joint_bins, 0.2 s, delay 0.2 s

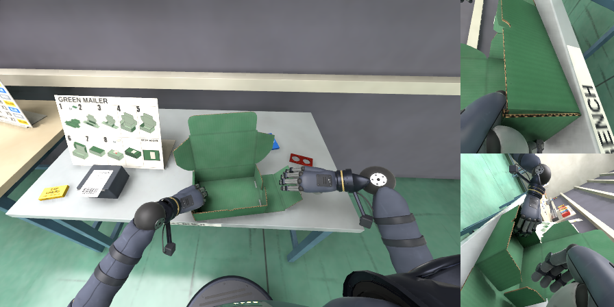R joints -16 33 23 122 93 -77 -86, 389 -267 117, 48 28 -83, 6 93 35, 43, tips 15 18 124, 21 76 126, 4 76 125, -12 77 122, -28 78 110. L joints 3 24 -32 120 24 -59 -50, 451 70 18, 55 10 -83, -19 98 -2, 4, tips 11 -48 122, 21 -65 123, 4 -70 124, -13 -73 121, -27 -75 109. Torso joints 693. Base. Head -10 48. Camera 125 -14 623, 66 -12 -74, -17 -98 0

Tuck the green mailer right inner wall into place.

122 115 142 112 145 123 100 116 128 128 128 128 128 128 128 128 128 128 128 128 128 128 128 128 128 128 128 128 128 128 0 128 128 128 128 128 128 128 128 128 128 128 128 128 128 128 128 128 128 128 128 128
